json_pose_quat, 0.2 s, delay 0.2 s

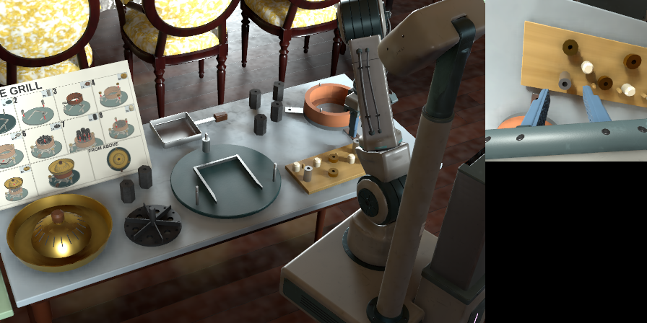R 353 -302 97, 0 1 -100, 0 100 1, 46. Base. Camera -508 1067 1259, 53 -56 -63, -71 -71 3
{"arm": {"position": [0.353, -0.302, 0.097], "rotation": [0.001, -0.001, -1.000, -0.003], "gripper": 0.046}, "base": [0.000, 0.000, 0.000]}

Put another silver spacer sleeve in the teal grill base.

{"arm": {"position": [0.352, -0.303, 0.078], "rotation": [0.000, -0.001, -1.000, 0.002]}}
